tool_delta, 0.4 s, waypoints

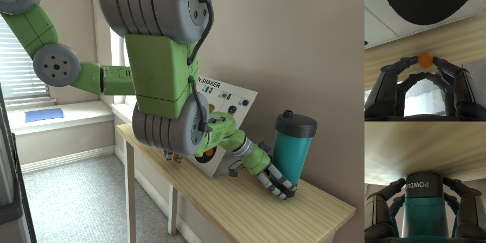R 313 391 586, 79 61 -6, 8 0 100, 74, tips 18 -48 147, 18 42 146, -18 42 147, -18 -44 147. L -14 385 697, 1 100 0, 25 0 -97, 24, tips 18 20 146, 18 -21 146, -18 -6 142, -18 6 142. Base. Camera 420, 2 35 94, 100 -5 0

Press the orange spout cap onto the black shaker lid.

R500500500500500500498t500500500i500497500m500498500r500506500 L523508410500509500485t500483493i500523491m500507496r500493497
